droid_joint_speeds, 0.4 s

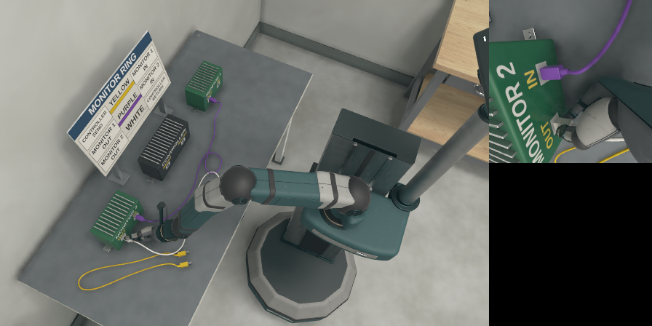R joints 62 66 91 -26 168, 379 -619 46, 57 -81 -8, -18 -3 -98, 0, tips 16 36 123, 16 58 126, 6 45 63. Torso joints 713. Base. Camera 617 -122 1454, -43 -16 -89, -41 91 3

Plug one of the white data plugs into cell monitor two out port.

[-0.02, -0.02, 0.08, -0.07, 0.01, 1.00, -0.005, -0.019, 0.013, -0.003, 0.016, 0.015, 0.000, 0.000, 0.000, 0.000, 0.000, 0.000, 0.000]
